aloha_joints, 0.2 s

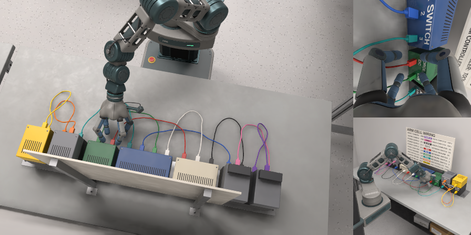R joints -62 109 44 96 -31 6 11, 629 -136 64, 70 -1 -72, 50 -71 49, 67, tips 0 -46 157, 40 0 157, 0 39 156, -45 0 157. Torso joints 580. Base. Camera 927 153 1248, -33 -5 -94, -17 98 1
[-1.076, 1.907, 0.762, 1.669, -0.540, 0.105, 0.197, 0.42, 0.000, -0.046, 0.157, 0.040, 0.000, 0.157, 0.000, 0.039, 0.156, -0.045, 0.000, 0.157, 0.580, 0.000, 0.000, 0.000]

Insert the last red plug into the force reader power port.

[-1.097, 1.957, 0.667, 1.728, -0.550, 0.155, 0.193, 0.45, 0.000, -0.045, 0.157, 0.047, 0.000, 0.158, 0.000, 0.046, 0.157, -0.044, 0.000, 0.157, 0.580, 0.000, 0.000, 0.000]
